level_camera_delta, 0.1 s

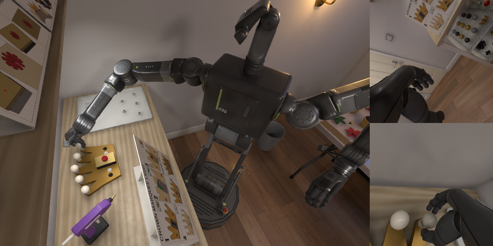R -509 833 549, 1 100 1, -94 0 33, 38, tips 15 20 124, 24 73 125, 7 74 125, -10 41 58, -22 40 53. L 566 734 259, 4 89 -45, 94 11 32, 60, tips 15 -9 124, 21 -84 125, 4 -84 125, -12 -85 122, -27 -84 111. Base. Camera 896, 4 75 66, 100 -5 0

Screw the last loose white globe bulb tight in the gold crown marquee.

R501500500499450500501t500500500i500500500m500499500r500499506l501499504 L500500500500500500500t500500500i500500500m500500500r500499500l499497498 B500500500
